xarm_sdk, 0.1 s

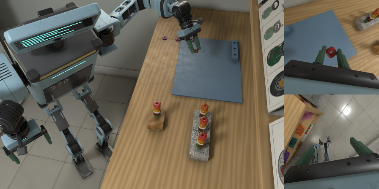R 431 -291 242, 0 0 -100, 0 -100 0, 110. L 377 595 181, 57 1 -82, 1 -100 0, 33. Base. Camera 1048 -246 1055, -53 38 -76, 62 78 -4
right.set_servo_cartesian([431.3, -290.9, 242.5, 179.9, -0.1, 0.0])
right.set_gripper_position(850)
left.set_servo_cartesian([376.6, 595.0, 180.6, -179.9, -34.9, 0.4])
left.set_gripper_position(255)
base.move(0.0, 0.0, 0.0)

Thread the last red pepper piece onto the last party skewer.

right.set_servo_cartesian([431.4, -290.9, 242.6, 180.0, -0.1, 0.0])
left.set_servo_cartesian([420.3, 566.2, 186.6, -179.9, -34.9, 3.9])
left.set_gripper_position(185)
base.move(0.0, 0.1, 0.0)
